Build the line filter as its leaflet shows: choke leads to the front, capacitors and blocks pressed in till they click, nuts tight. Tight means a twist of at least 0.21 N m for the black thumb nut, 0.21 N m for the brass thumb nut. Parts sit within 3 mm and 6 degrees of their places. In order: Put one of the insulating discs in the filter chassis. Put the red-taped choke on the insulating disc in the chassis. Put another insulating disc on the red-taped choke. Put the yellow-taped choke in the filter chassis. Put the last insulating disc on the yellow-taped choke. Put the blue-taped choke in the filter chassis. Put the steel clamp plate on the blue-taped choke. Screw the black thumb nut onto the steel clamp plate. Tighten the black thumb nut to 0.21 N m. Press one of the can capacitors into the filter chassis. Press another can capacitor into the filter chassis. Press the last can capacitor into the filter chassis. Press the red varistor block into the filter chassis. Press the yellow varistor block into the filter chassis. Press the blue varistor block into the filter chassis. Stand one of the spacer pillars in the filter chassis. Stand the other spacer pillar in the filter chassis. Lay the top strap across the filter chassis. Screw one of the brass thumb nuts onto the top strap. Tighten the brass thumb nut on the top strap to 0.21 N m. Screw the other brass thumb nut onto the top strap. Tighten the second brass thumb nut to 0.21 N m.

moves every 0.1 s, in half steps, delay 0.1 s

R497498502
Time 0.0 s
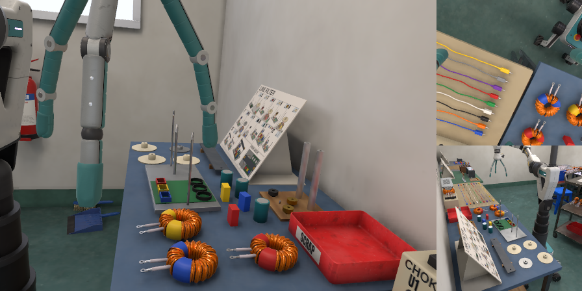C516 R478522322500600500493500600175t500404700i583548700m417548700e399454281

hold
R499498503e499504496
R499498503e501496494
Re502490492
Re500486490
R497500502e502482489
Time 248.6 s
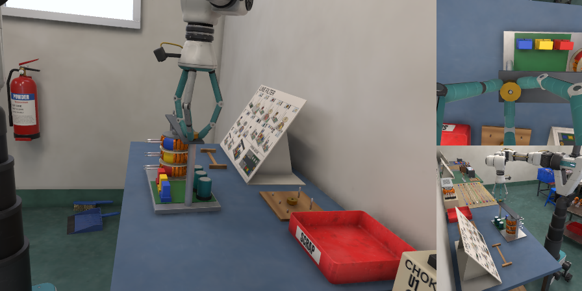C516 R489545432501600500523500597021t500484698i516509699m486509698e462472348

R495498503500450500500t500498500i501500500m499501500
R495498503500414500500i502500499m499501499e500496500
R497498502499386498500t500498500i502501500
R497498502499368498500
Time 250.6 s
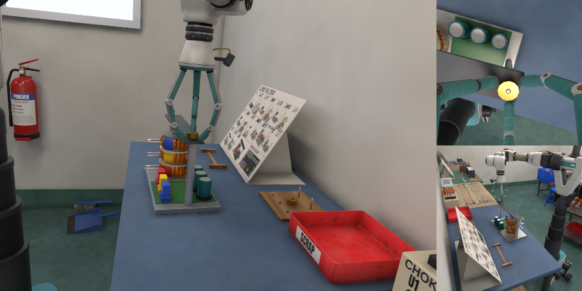C516 R488545432499600500512500401034t500477699i520512699m480511699e462472348

R497496502500358500500
R498496501500356500500e498498497
R498496501500356500500
R497496499500356500500
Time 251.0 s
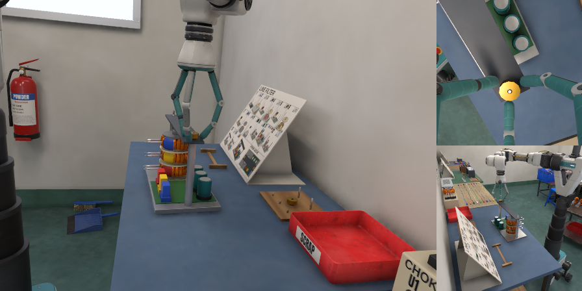C516 R488545432500600500581500441034t500477699i520512699m480511699e462472348

R497498502500356500500
R498498501500356500500
R498498501500356500500e498500497
R497498499500356500500
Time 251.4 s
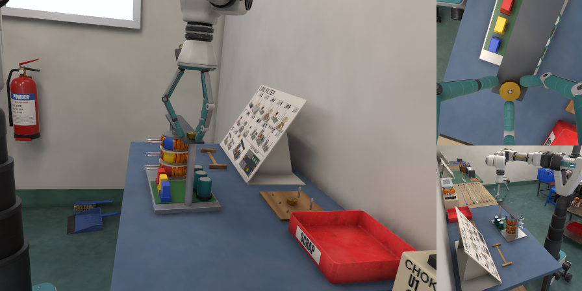C516 R488545432500600500598500519034t500477699i520512699m480511699e462472348

R497498502500364500500
R497498502500402500500
hold
hold
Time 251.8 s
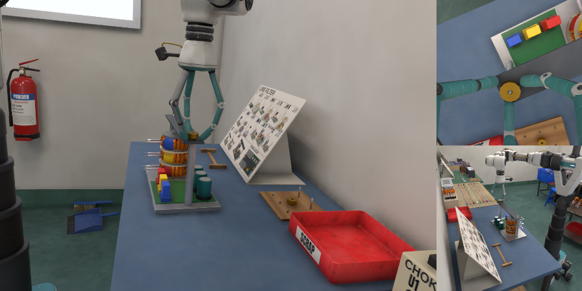C516 R488545432500600500558500581034t500477699i520512699m480511699e462472348

R496498501499494498500
hold
hold
hold
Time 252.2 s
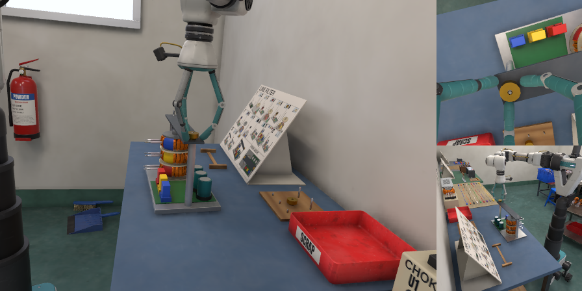C516 R488545432500600500551500586034t500477699i520512699m480511699e462472348

R498498501500544500500t500505500i496497500m505497500
R498498501500590500500t500510500i491495500m510495500
R498498501500624500500t500511500i490494500m510494500
R497496499500634500500t500500499i497499499m502498499e495496493
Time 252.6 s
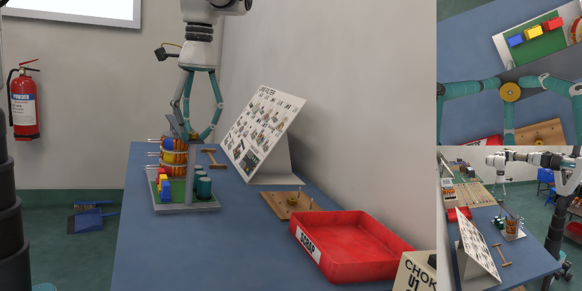C516 R488545432500600499567500575025t500482699i518509700m484510700e462472348

R496498501500638500500t500505497i489495495m509493495
R497498502500638500500t500512494i481491491m517488491
R497496502500640500500t500515495i478489491m519486491
R497494502500640500500t500515495i480490492
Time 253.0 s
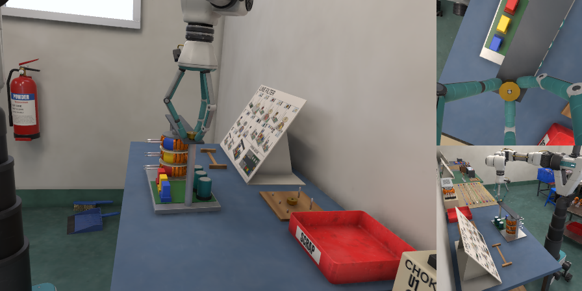C516 R489546432500600499600500506022t500483698i516508699m486509699e462472348

R496494501502640499500e495496493
R497496502501638497500
R497496502499638498500
R497496502500640500500
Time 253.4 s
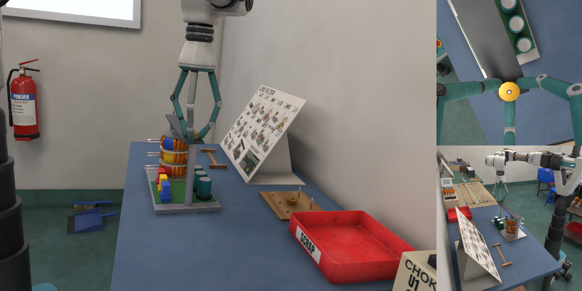C516 R488546432499600500574500433021t500483698i515508699m486509699e462472348

R498496501500640500500
R498494501500640500500e495498493
R497494499500640500500
R497494499500640500500i481489492m518486492
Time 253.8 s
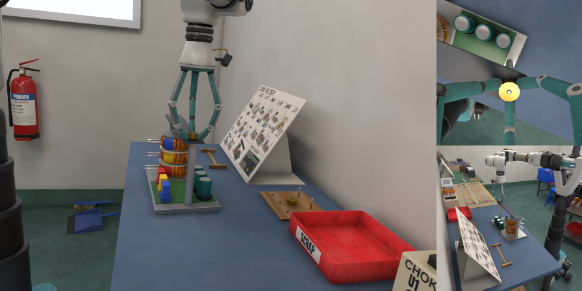C516 R488546433499600500504500400021t500483698i515508699m486509699e462472348

R497494499499638498500
R497496499499638498500
R497496499499638498500
R497494499500640500500e497494495
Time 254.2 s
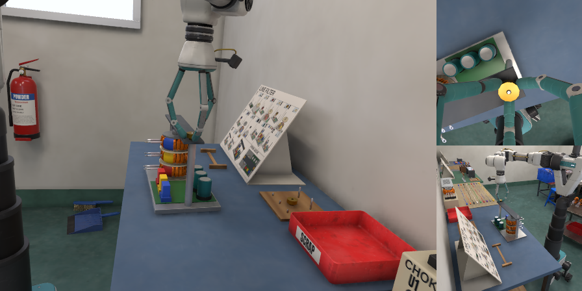C516 R488546433500600501431500427021t500483698i515508699m486509699e462472348

R497494499500640500500
R497494499500640500500
R497496499500640500500i483488492m518485491
R497494499500640500500
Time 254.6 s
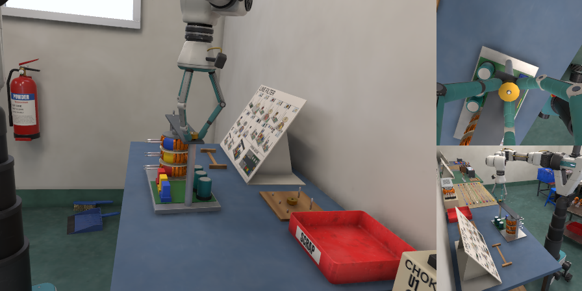C516 R488546433500600501400500498021t500483698i515508699m485509699e462471348

R497494499500640500500e499498498
R497494499500640500500
R497494499500638500500
R497494499500638500500
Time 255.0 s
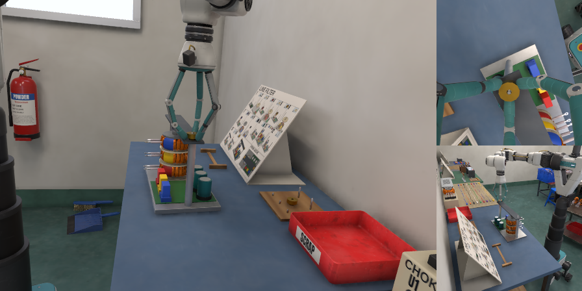C516 R488546433501600501429500571021t500483698i515508699m485509699e462472348

R496494498498640501500
R496494498498632501500
R496494498500596500500e498494497
R496494498500552500500
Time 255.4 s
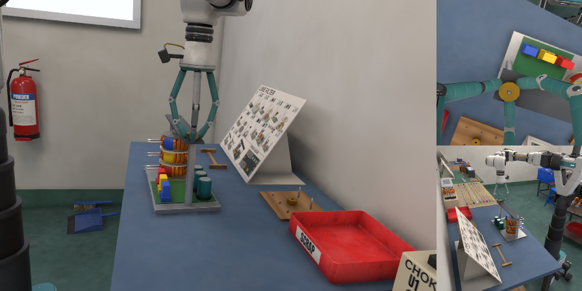C516 R489546433501600500500500600021t500483698i515508699m485509699e462472348

hold
hold
hold
Rt500514495i482487492m517484491
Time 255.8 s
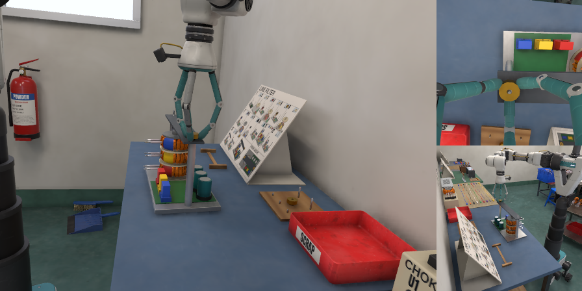C516 R489546433501600500523500597021t500483698i515508699m486509699e462471348

R494492499t500507498i491493497m509492496
Rt500500501i500500501m501500500
R494490499500486500500t500499500i501501500m499500500
R494492499500464500500t500498500m499500500
R496494501500432500500t500498499i501500499m499500499
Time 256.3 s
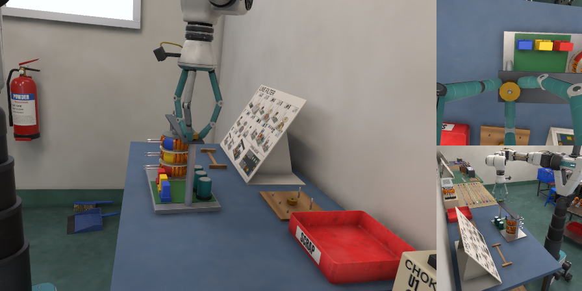C516 R488545433501600500520500598025t500482699i517510700m484510700e462471348

R497498499500400500500t500498499i502500499m499500499
R498498501500376500500t500499500
R498498501500362500500
R497498502499358498500e499498498
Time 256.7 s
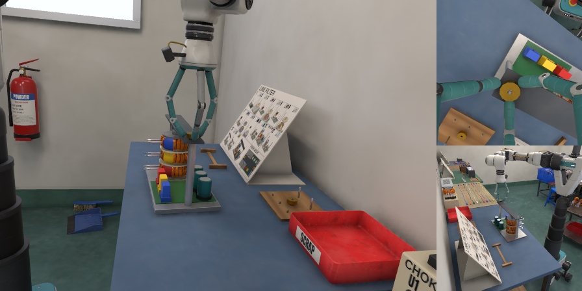C516 R488545432500600501464500593029t500480698i519510699m482510699e462471348

R497498502499356498500
R497498502499356498500
R497498502500356500500t500499500i501501500m499501500
R497500502500356500500t500498501i501501501m498501501
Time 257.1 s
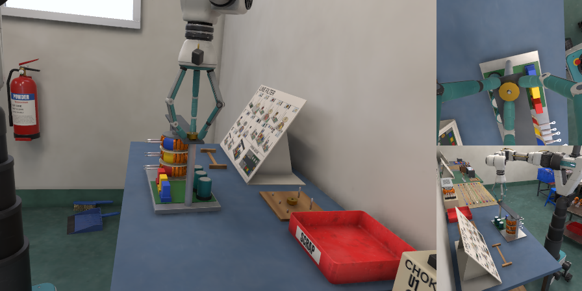C516 R488545433500600500407500537029t500480698i519510698m482510699e462471348

R496500501500356500500t500498501e497500495
R496498501500356500500t500498501
R497498502500356500500
R498498501500356500500
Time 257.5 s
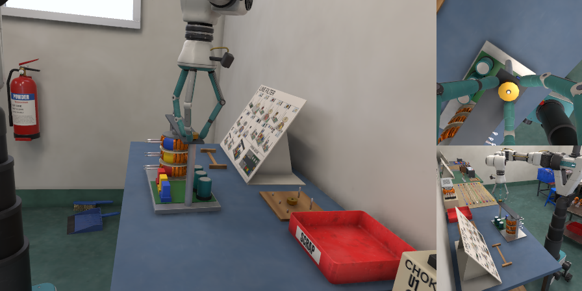C516 R488545433500600501406500466033t500477699i520511699m480512700e462471348

R498498501500356500500i500501500
R497496499500356500500
R497496499500356500500
R497496499502356499500e495494493
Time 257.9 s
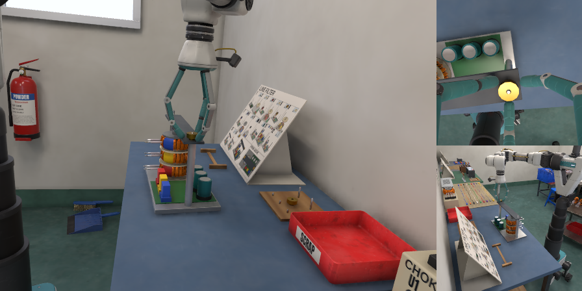C516 R488545432499600500471500404033t500477700i520512699m480512700e462472348

R498496501502356499500
R497496502500356500500
R497496502500356500500
R497498502500356500500
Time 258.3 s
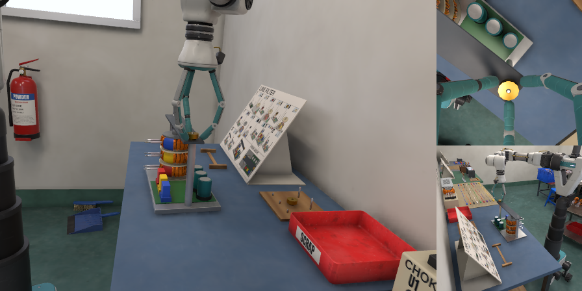C516 R488545432499600500550500414033t500477700i520512699m480512700e462471348

R498496501500356500500e497498495
R497496499500356500500
R498496501500356500500
R496498501500356500500
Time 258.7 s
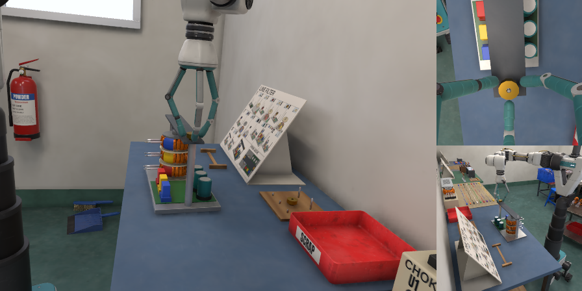C516 R489545432500600500598500479033t500477700i520512699m480512700e462471348

R496498501500356500500
R496498501500356500500e497498495
R496496501500356500500
R497496502500382500500
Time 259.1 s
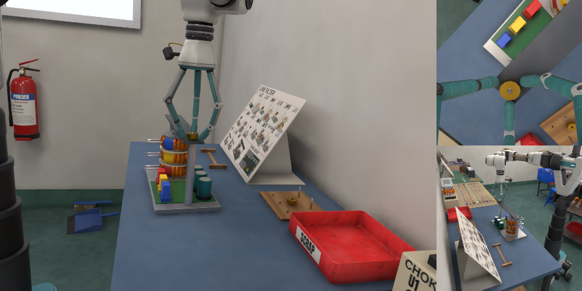C516 R488545432500600500582500557033t500477700i520512699m480512700e462472348

R497496502500426500500
hold
hold
hold
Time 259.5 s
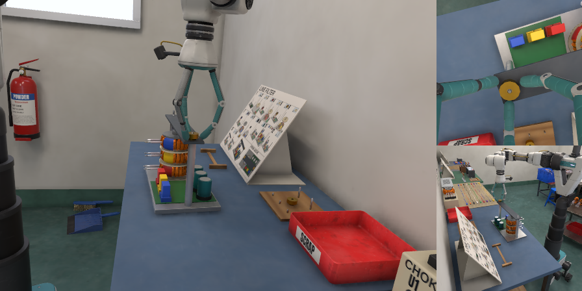C516 R488545433500600500551500586033t500477700i520512699m480512700e462472348

hold
R497498499499546498500t500503500i498498500m503498500
R498498501499592498500t500509500i493496500m508496500
R497498502500628500500t500512500i490494500m510494500
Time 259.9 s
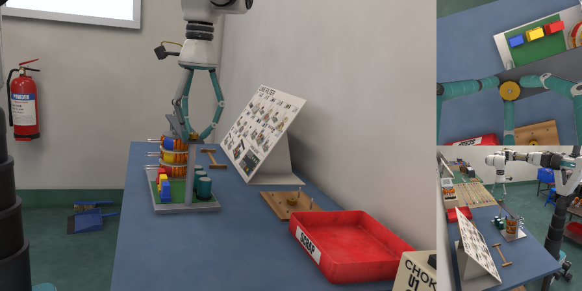C516 R489545432500600499561500579030t500479700i519511699m482511700e462472348

R497498502500640500500t500502499i497498499m503498499
R498498501500644500500t500506496i489496495m509494495
R498498501500644500500t500512494i482492492m517489492
R496496501500646500500t500514495i480491492m518489492e495494493
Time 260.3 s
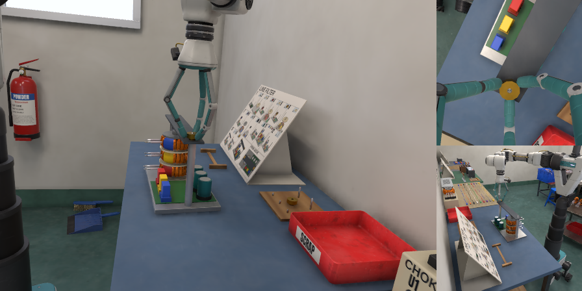C516 R488545433500600499599501513022t500483699i517508699m485509699e462472348

R496496501500646500500t500511497i485494495m513491495
R496496501500646500500t500512496i483493494m516490493
R497496499499646498500t500511497i483494494m514490494
R497496499499646498500t500510497i484495495m513490495
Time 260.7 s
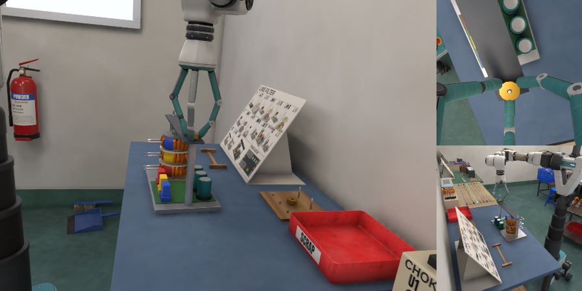C516 R488545433499600500576501435022t500483698i516508699m486509699e462472348

R497496499499646498500t500512497i482493494m515489494
R497496499500646500500t500514496i480492493m518488493
R496496501500646500500t500512496i483493494m516490493
R494496499500646500500t500511496i485495495m514491494
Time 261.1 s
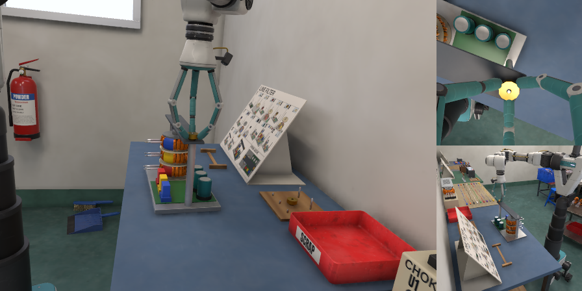C516 R488545433499600500503500400021t500483699i516508699m485508699e462473348

R494496499500642500500
R494496499499622498500t500511497
R496496501499600498500t500513496i483494494m515490494
R496496501500584500500t500515495i481493493m518488492
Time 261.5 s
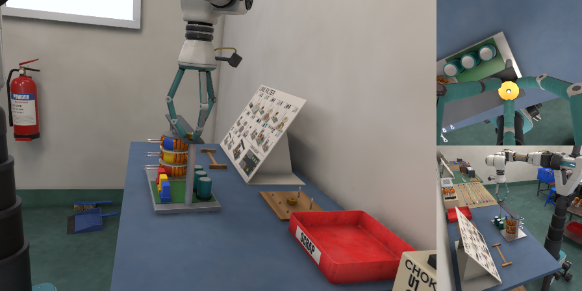C516 R488545433500600501433500426022t500482699i516508699m486508699e462473348

R497496502500576500500t500517494i478491492m519487491
R497496499500574500500t500514495i482493493m515488493
R497494499500572500500t500515495i480492492m517486492
R497494499500572500500t500516495i478492492m518485492
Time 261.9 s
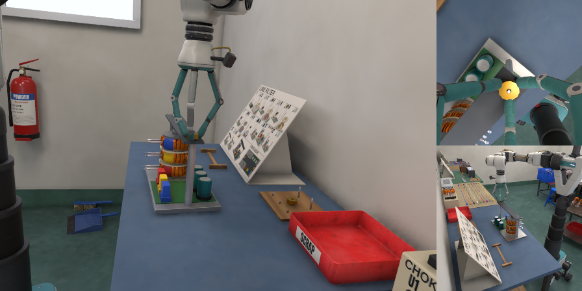C516 R488545433500600501407500462021t500483698i516508699m486509699e462474348

R497496499500574500500
R497496499500574500500
R497496499500574500500
R497496499500574500500m517483492
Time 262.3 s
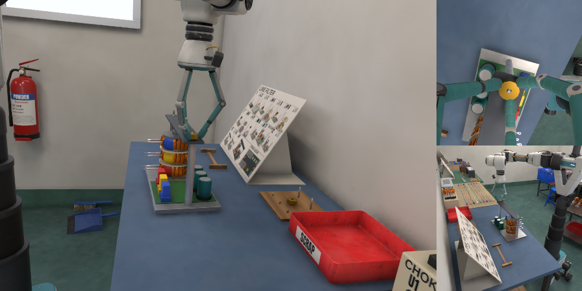C516 R488545433500600501400500498021t500483698i516507699m487510699e462474348

R497496499498570501500m516482492
R497496499497558499500i476495492m515480492
R496496498497544499500
R496496498500532500500i475497492m513478492
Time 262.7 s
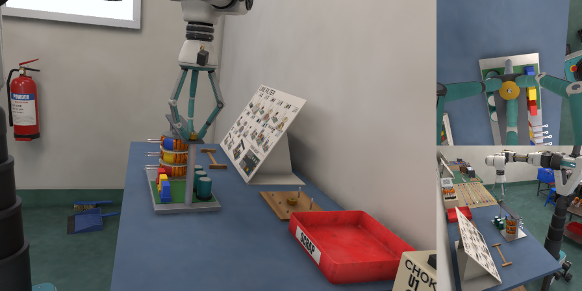C516 R488545433500600500408500539021t500483698i517506699m488511699e462475348

R496496498500528500500
R496496498500526500500i475498492m513476491
R496498501500492500500
Rm513475491
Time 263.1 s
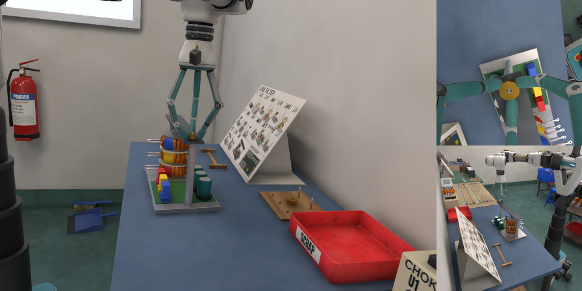C516 R488545433500600501415500553021t500483698i516506699m488511699e462475348

hold
hold
Ri478497492m513475490
R498496501t500508498i489498497m508490496
